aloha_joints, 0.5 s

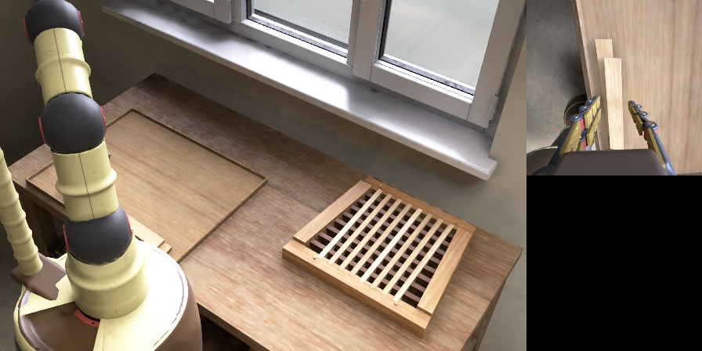R joints -53 17 42 95 -1 26 -31, 330 399 92, 0 -1 -100, 100 -8 0, 57. Torso joints 259. Base. Camera -485 -761 1388, 59 43 -68, 58 -81 0
[-0.929, 0.291, 0.735, 1.660, -0.018, 0.457, -0.543, 0.43, 0.259, 0.000, 0.000, 0.000]

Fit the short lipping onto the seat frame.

[-0.930, 0.369, 0.768, 1.617, 0.005, 0.384, -0.572, 0.43, 0.259, 0.000, 0.000, 0.000]
